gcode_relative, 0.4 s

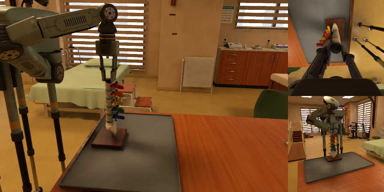R 591 -80 305, 0 0 -100, -99 -15 0, 27. Base. Camera 963 -841 501, -26 91 -32, 96 28 2

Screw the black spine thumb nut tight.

G91 G1 X-0.7 Y0.3 Z-0.1 A0.0 B0.0 C-8.9 S17.9
